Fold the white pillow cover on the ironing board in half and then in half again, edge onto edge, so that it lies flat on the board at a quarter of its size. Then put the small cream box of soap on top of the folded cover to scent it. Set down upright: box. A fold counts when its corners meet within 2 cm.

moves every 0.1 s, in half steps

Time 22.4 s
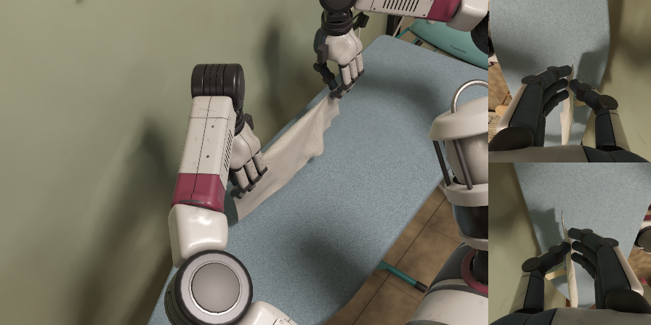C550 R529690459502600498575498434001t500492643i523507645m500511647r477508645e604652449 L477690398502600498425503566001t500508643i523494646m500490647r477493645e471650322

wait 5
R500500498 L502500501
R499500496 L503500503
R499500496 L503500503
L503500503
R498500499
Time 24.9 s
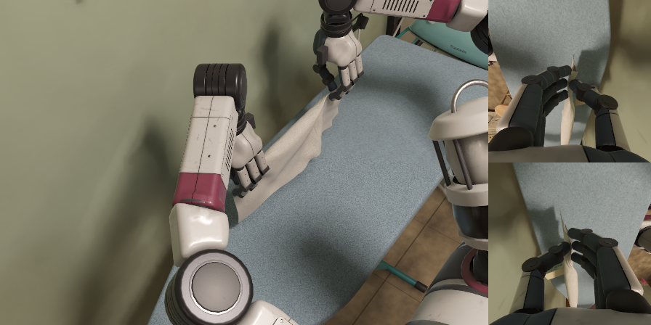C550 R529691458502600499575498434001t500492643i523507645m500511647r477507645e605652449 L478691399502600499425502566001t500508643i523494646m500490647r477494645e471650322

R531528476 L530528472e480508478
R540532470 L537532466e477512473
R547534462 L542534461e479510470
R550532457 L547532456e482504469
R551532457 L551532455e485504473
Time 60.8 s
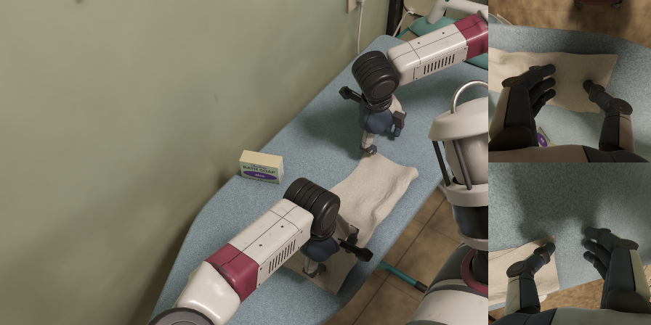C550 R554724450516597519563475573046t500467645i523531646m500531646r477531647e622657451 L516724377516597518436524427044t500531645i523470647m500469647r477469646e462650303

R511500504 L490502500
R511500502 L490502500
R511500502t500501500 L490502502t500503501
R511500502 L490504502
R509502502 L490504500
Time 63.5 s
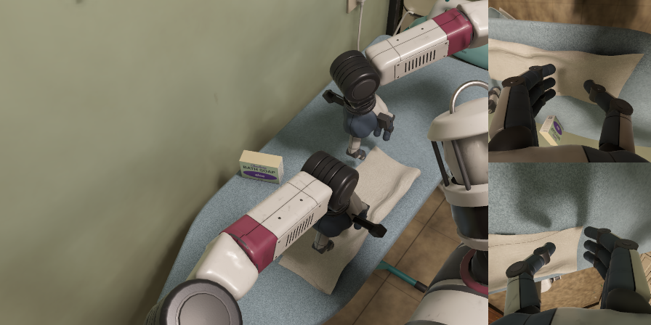C550 R543716437521596516562474574045t500468645i523531646m500531646r477530647e607649448 L523716386511597522435524428045t500532645i523470647m500469647r477469646e469644311

R424508432492502494500e403486474 L550508548508500506500
R427510433493500496500e410496474 L546512545508500506500
R437512443495500495500e422502475 L537516536505502505500
R453520458495500497500 L529522526505500503500
R472526476495500497500 L515524513505500503500
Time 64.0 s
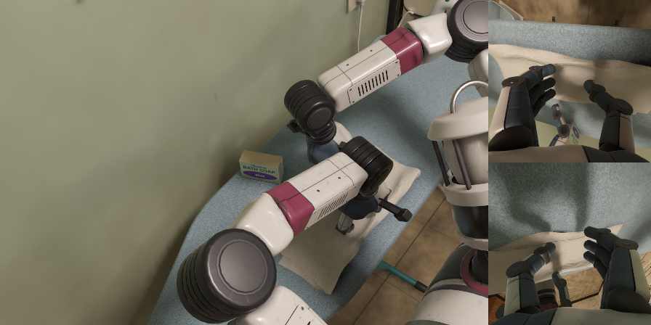C550 R527718423527596511561474575045t500468645i523531646m500531646r477530647e584648441 L533719396507596526434524429045t500532645i523470647m500469647r477469646e479641324

R489528490 L505522503
L500512500502500501500
R500506502 L500504500
hold
hold
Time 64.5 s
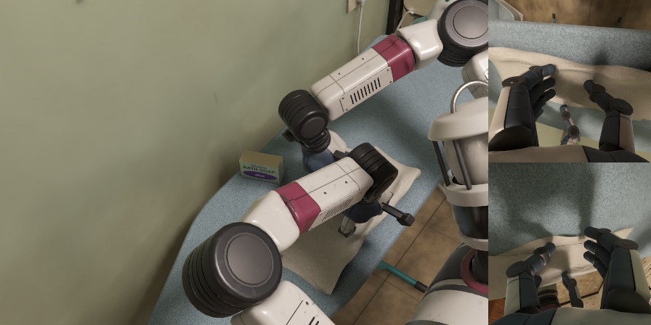C550 R525722421528596509561475575045t500468645i523531646m500531646r477530647e582649441 L534722397505596529433525430045t500532645i523470647m500469647r477469646e480641326

hold
hold
R500502500 L500502500
R500506500 L500506500
R500508500 L500508500
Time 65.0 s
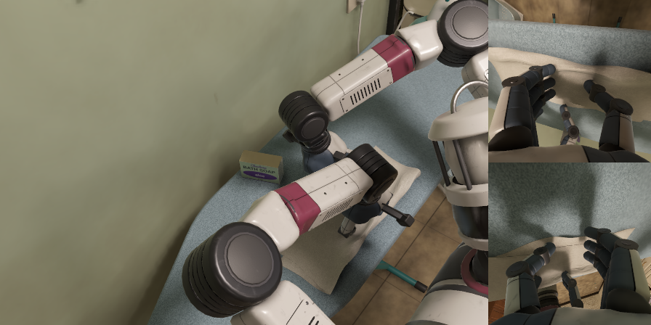C550 R525723421528596509561475575045t500468645i523531646m500531646r477530647e582650441 L534723397505596529433525430045t500532645i523470647m500469647r477469646e480641326

R500508500 L500508500
R500506500 L500506500
R500506500 L500508500
R500508500 L500510500
R500500500 L500500500
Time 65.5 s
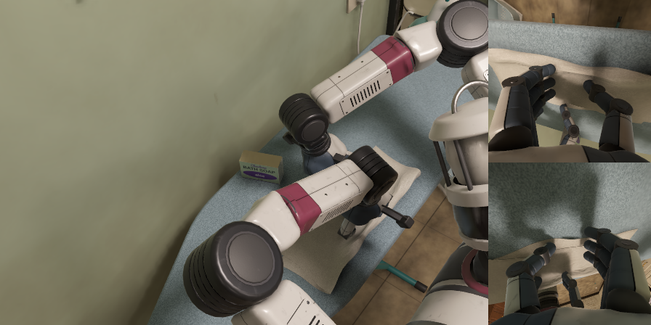C550 R525724420527596509561475575044t500468644i523531646m500531646r477530647e582650441 L534724397505596528433524430044t500531644i523470647m500469647r477469646e480641326

hold
Rt500499501 Lt500501501
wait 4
Lt500501500
L500502500500500498500
hold
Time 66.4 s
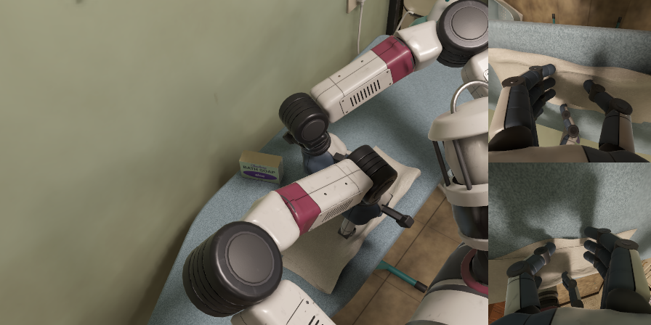C550 R525724420528596509561475575045t500468645i523531646m500531646r477530647e582650441 L534724397505596528433525429045t500532645i523470647m500469647r477469646e480641326

R500502500
L501500498
L504502493
L504502491
L504502491t500502500
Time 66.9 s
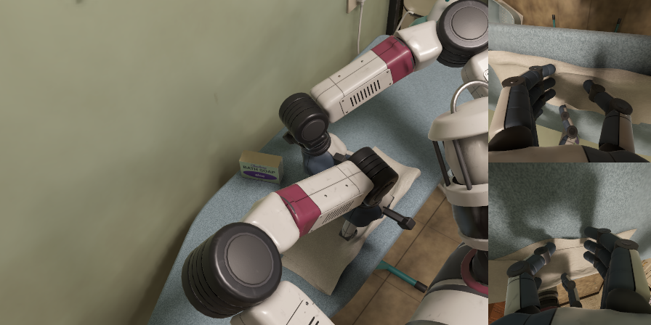C550 R525724420527596509561475575045t500468645i523531646m500531646r477530647e582650441 L535724396506596528434525429044t500531645i523470647m500469647r477469646e480641325

L504504489
L504504491
Lt500503501
L503502497
Lt500504501
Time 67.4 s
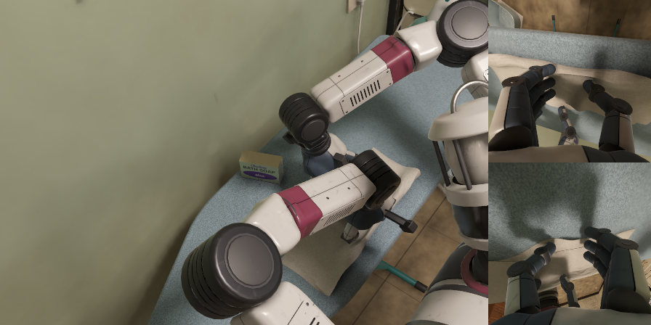C550 R525724420527596509561475575045t500468645i523531646m500531646r477530647e582650441 L535724394505596528433525430044t500531645i523470647m500469647r477469646e480640325

hold
R502498501t500499500 L500500500t500504501
R502486501 L500488500
R500474500 L501474498t500504501
R500464498 L502466500t500501500
R500468498 L500468500t500499500
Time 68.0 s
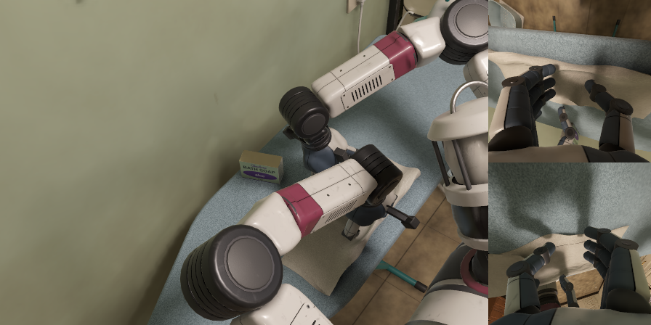C550 R525719420528596509561475575046t500467645i523531646m500531646r477530647e583647440 L536720394506596528433525430047t500534646i523470647m500469647r477469646e480639323

R498482500
Rt500501500 L498494500t500498499
hold
L500500500
R501500498499500502500t500499500i500501500m500501500r500502500 L502502500498500500500t500501500i500498500m500499500r500499500
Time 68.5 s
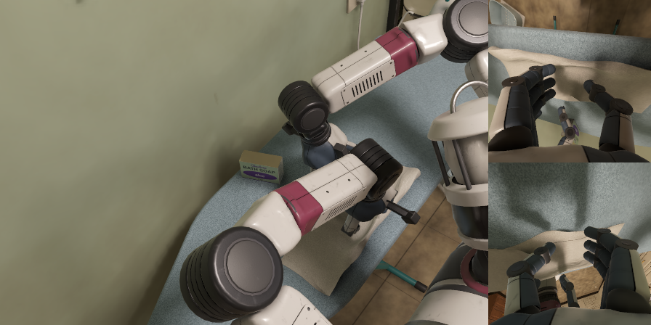C550 R525717420528596509561475575045t500468645i523531646m500531646r477530647e583646439 L536717394506596528434525429045t500532645i523470647m500469647r477469646e480638322

R498502492495500505500 L504504501495500503500
R497504486492500510500 L507504504489498507500
R495506479491502514500t500499500e518510514 L512504505485498508500t500501500m500499500r500499500
R496508474488502517500e523516519 L514506505482498510500
R494510473484502518500 L514510505478498511500
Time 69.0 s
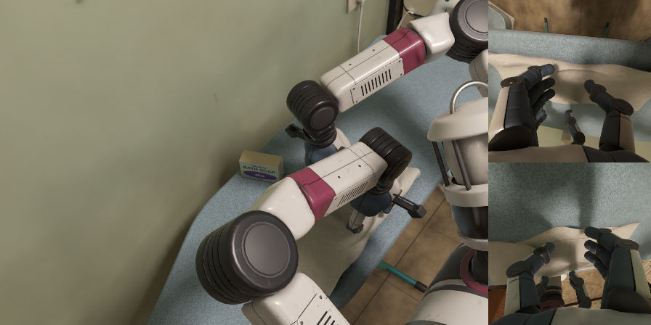C550 R524718416518598502564487576047t500467645i523532646m500532646r477532647e587648442 L538718395500598518433513427047t500533645i523468647m500468647r477468646e486637329

R494512475486502518500 L514514505480496511500e537508543
R497522480491502513500 L509524504487498507500
R495530489 L503530503
R497526497 L502526500
R501520498 L503520497500500500500
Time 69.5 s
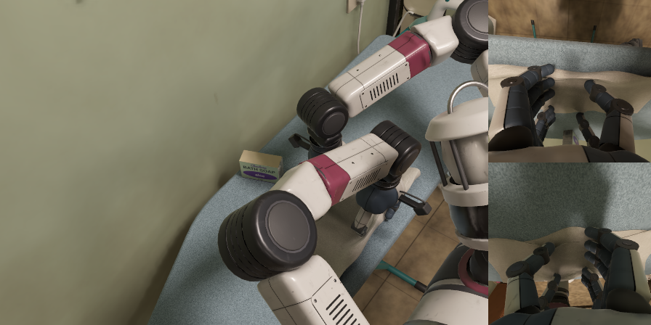C550 R522724411509599495565498576047t500467645i523532646m500532646r477532647e589651445 L540724395494600508434502425047t500533645i523468647m500468647r477468646e492640336

R502514500 L500514500
R500510500 L499510502
hold
hold
hold
hold
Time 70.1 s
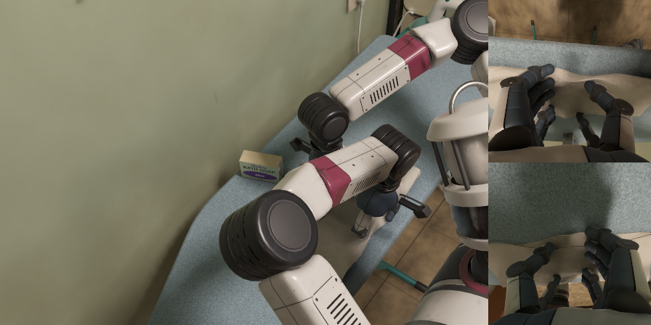C550 R523726411509599495565498576047t500467645i523532646m500532646r477532647e589652445 L540726395495600508434502425048t500533645i523468646m500468647r477468646e492640336

R498502500
R498504500 L500504500
R500504500
hold
R500504502i500500501 Lm500499500
hold
Lt500501501
hold
Ri500501501
hold
Li500500501
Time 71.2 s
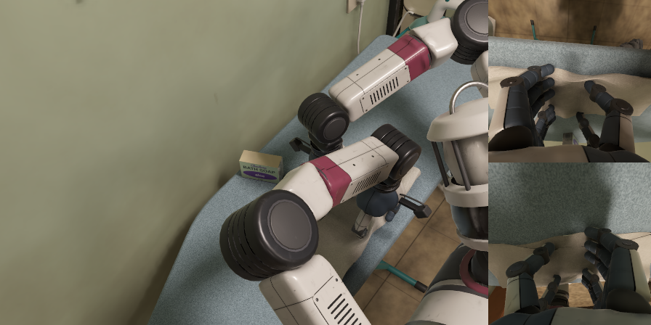C550 R522726411509600496565498576047t500467645i523531646m500532646r477532647e589652445 L540726395494600508434502425048t500533645i523468646m500468646r477468646e492640337

R500504500503500505500 L500506500500500502500t500501500
R500504500504500509500i500502501
L500504500
R500504502
R500504502500500500500
Rt500501500i500499500r500499500 Lt500499500i500501500
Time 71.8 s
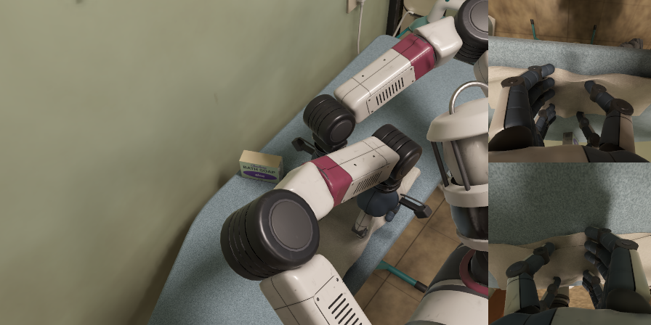C550 R522726411505600498565498576047t500467645i523532647m500532646r477532647e590651445 L540726395494599508434502425048t500534645i523468647m500468646r477468646e492640337

Rt500505499i500498500m500498500r500497499 L500504502t500495499i500503500m500502500r500502500
R503504503t500508498i500496499m500496499r500495499 L502504501t500492498i500504499m500504499r500504499
R503504505t500509498i500495499m500495499r500495499 L503504503t500490498i500505499m500505499r500505499
R503504505t500508499i500495500r500495500 L503504503i500505499r500505499
R503504503t500506499i500495500m500496500r500496500 L503502503t500494499i500505500m500504500r500504500
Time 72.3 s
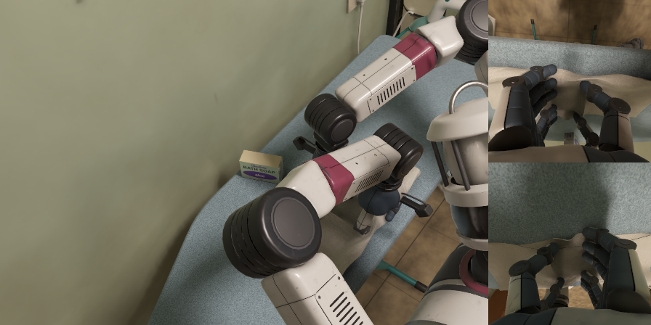C550 R523726412505600498565498576034t500475643i523528646m500527646r477527646e591651445 L540726396494599508434502425035t500525643i523472646m500473646r477473646e493640337

R503504503t500505499i500495500m500496500r500496500 L502504501t500495499i500505500m500504500r500504500
R503504503t500505499m500496500r500496499 L503504503t500496500i500505500m500504500
R503504503i500496500m500496500r500496500 Lt500496500i500505500m500503500r500503500
R503504505t500504500i500496500r500496500 L502504501t500496500i500505500m500503500r500503500
R503504505t500504500i500496500m500497500 L503506503m500503500r500503500
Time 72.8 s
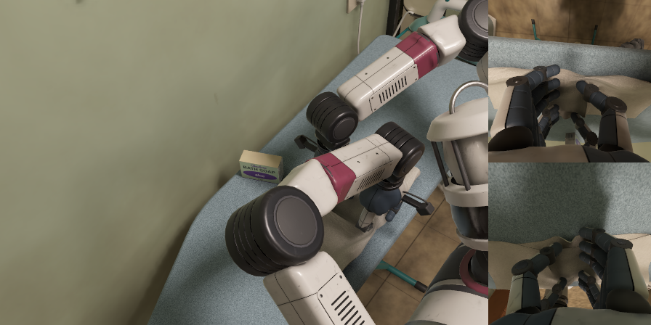C550 R524727413505600498565498576025t500479643i523523646m500522646r477522646e592651446 L541726397494599508434502425024t500519643i523477646m500478645r477478646e494640338

R503504503t500504500i500496500m500497500r500497500 Lt500497500i500505500m500503500r500503500
R503506503t500505499m500497500r500497500 L503504503t500497500i500504500m500503500r500503500
R503506505i500497500m500497500r500497500 Lt500497499i500504500m500503500r500503500
R504506507t500505499i500497500m500497500r500497499 L503504503t500497499i500504500m500503500r500503500
R503504505r500497499 L503506503t500497499
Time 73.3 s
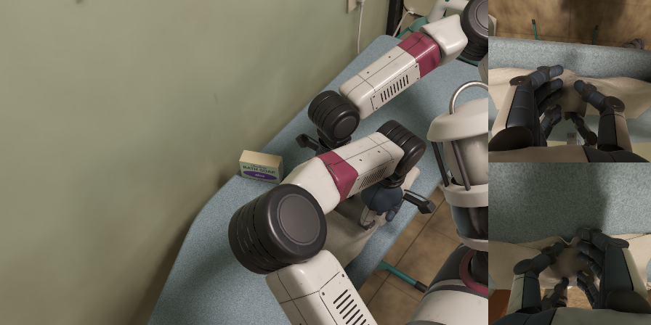C550 R525727414505600498565499576020t500481643i523518645m500519645r477519646e593651446 L542726398494599508434502425017t500516642i523481645m500482645r477482646e494641339

R503504505t500505499i500498500m500498500 L503504503i500503500m500502500r500502500
R504504507i500498500m500498500r500498500 L503504503t500498500r500502500
R504504507t500504499r500498500 Lt500498500i500502501
R504506507t500504499i500499500m500498500r500498500 L503504503t500498500m500501501r500502500
R503504505 L503504503t500497500i500502501
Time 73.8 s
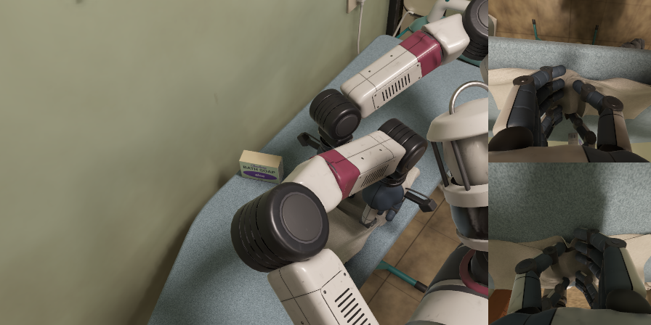C550 R526727415504600498565499576013t500485643i523515645m500516645r477515645e594651446 L543726399494599508434502425011t500514642i523486645m500485645r477484646e495641340

R503504505t500504499r500499500 L503506503m500501500r500502500
R504504507i500499500m500499500 L503506503t500497500i500501500m500501500r500502500
R504504507r500499500 L503504505t500497499i500501500m500501500
R503504505t500503500 Li500501500m500502500r500502499
L503506503t500496499
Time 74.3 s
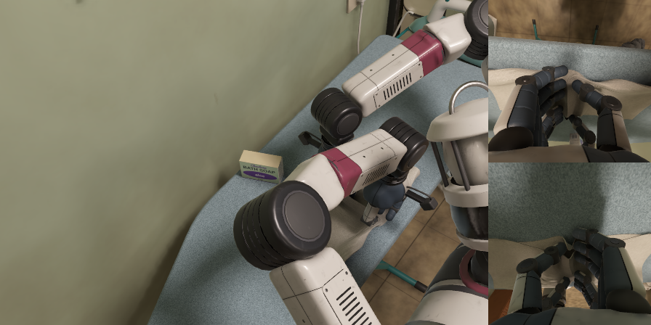C550 R526727415505600498565499576010t500487642i523513645m500514645r477514645e595652447 L543726400494599508434502425008t500513643i523488644m500487645r477486645e496641340

R503504503m500499501r500499501 Lr500502500
Rt500503499i500499500 Li500500501
Rm500499500r500498500
Rt500504499i500498500m500499500 Li500500501
R500506502 Li500500501r500502500
Rm500499500 Lt500496499i500500501m500502500
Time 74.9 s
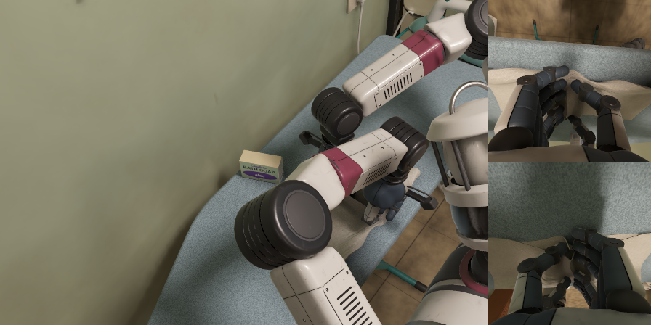C550 R526727416505600498565499576007t500488642i523512645m500513645r477513645e595652447 L544726400494599508434502425006t500511643i523490644m500488645r477488645e496641341

Rr500499500 Li500500501
hold
Rm500498500 Lt500497499i500501501m500502500r500502499
R500504502r500499500 L500504498
R500502502502502500500 L500502498500500500500
Lt500497499
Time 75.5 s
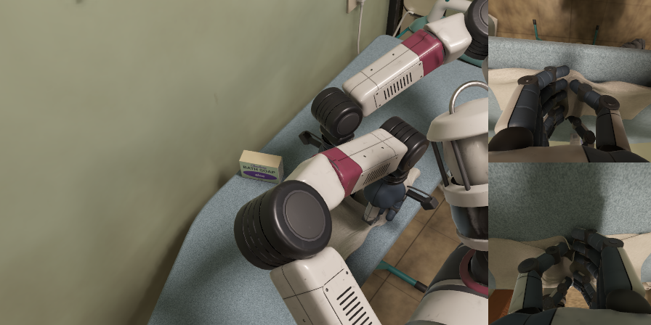C550 R526727416505600498565499576007t500488643i523512645m500513645r477512645e595651447 L544726400494599508434502425002t500509642i523491645m500489645r477490645e496641340

R500500502i500499500r500499500 L498500500i500501500m500502500
Rt500503499 Lr500502500
R500500502t500503499 L500500500t500498500i500502500
R500498500m500498499r500499500 L500498500
R500496500t500502500 L500494500t500498500m500502500
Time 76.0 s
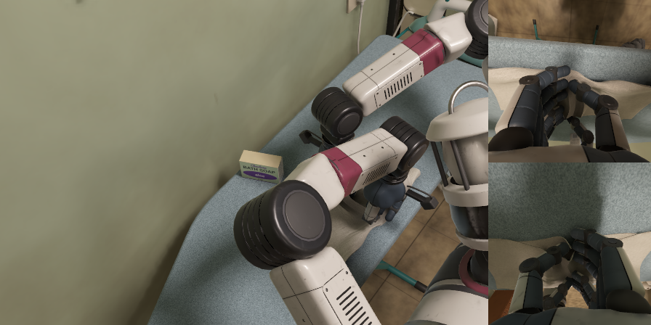C550 R527726416505600499566498575003t500491642i523511645m500512645r477511645e596651447 L544726400494599508434502425000t500507642i523492645m500491645r477491645e496641340

R500490500t500502500i500499500m500498500 L500490500t500500501m500501500
R498484499r500499500 L500484498t500502501i500499501m500500501r500499501
R498470499m500498500 L498470499t500501501i500500501m500501500r500500501
R498458499t500502499i500499500r500499500 L495458497t500501502m500502500r500500501
R498468499m500498499r500499500 L498468499t500499502i500503501m500504500r500503501
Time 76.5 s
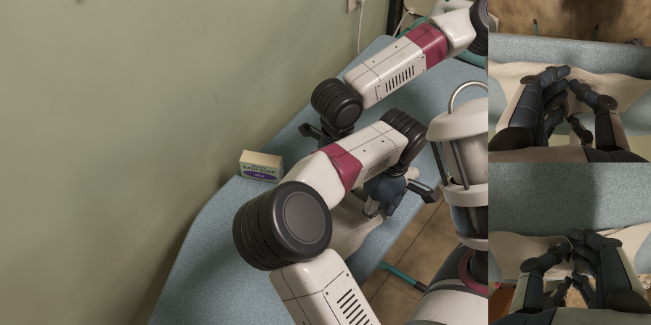C550 R526721416505600499566498575002t500492642i523510645m500511646r477510645e596648445 L543720400494599508434502425000t500508643i523492646m500491646r477491646e496638338

R498488499t500503499i500499500 Li500504501r500504501
Rr500499500 Lt500498501m500504500r500504500
Rm500498500 L500500500t500497499i500502499m500502499r500501499
Lt500495498i500502499m500504499r500502499
Ri500499500r500499500 L500500500t500496498
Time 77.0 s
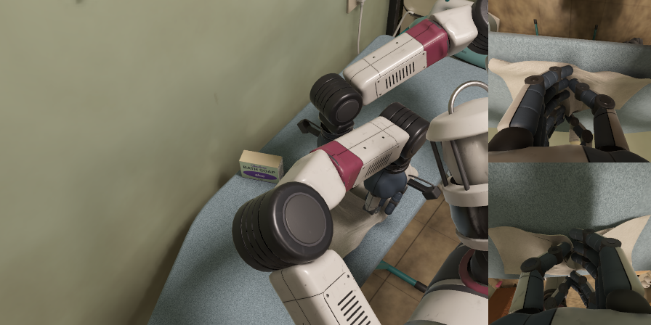C550 R526718415505600499566498575001t500492642i523509645m500511646r477509645e596647445 L543717399494599508434502425000t500507645i523496646m500492647r477495646e496637337

Rm500497499 Lr500501500
Lt500497499
hold
hold
R500500500498500499500 L500500500t500501500i500496501m500500499r500496501
R500500500497500497500 Lt500513500i500485501m500489499r500485501e490510502
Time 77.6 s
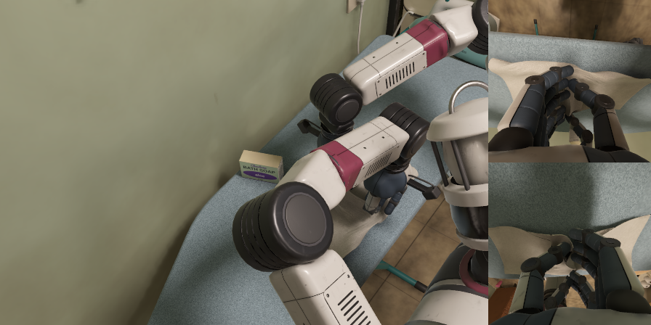C550 R526718415505600499566498575001t500492642i523508645m500511646r477508645e596647445 L543717399494599508434502425000t500506645i523497646m500492648r477496646e496637337

R500500500497500495500 L500498500t500522500i500478500m500485499r500481500
R498500500495500495500 Lt500524500m500481500r500478500e487516505
R500500500495500495500 L500498500i500484500m500485500
R500502500495500495500
R500502500 L500498500
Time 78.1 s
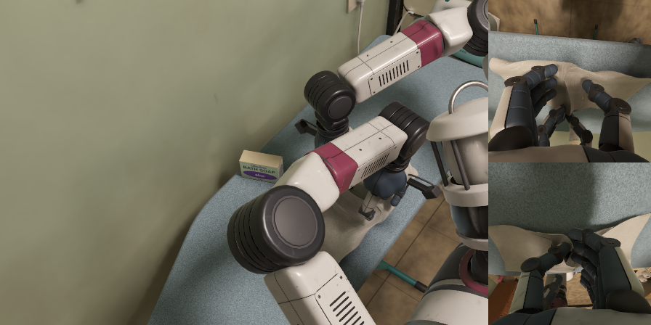C550 R526718415509599494566498575001t500492642i523508645m500511646r477508645e595648445 L543717400494599508434502425042t500531645i523471647m500471647r477470647e494640338

R500500500500500498500
L500498500
L500498500
hold
L500498500
